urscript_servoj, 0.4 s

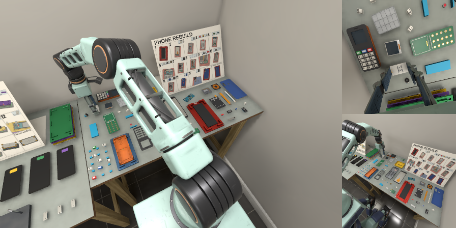R joints -9 64 23 56 -23 64 -59, 652 217 29, 0 0 -100, -100 2 0, 52. Torso joints 330. Base. Camera -12 101 660, 55 -28 -78, -45 -89 0
servoj([-0.1507, 1.1127, 0.4058, 0.9848, -0.4047, 1.1109, -1.0287])
rq_move(158)
set_torso([0.330])
set_base([0.000, 0.000, 0.0000])

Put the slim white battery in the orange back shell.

servoj([-0.1477, 1.0943, 0.4083, 0.9929, -0.4011, 1.1210, -1.0293])
rq_move(171)
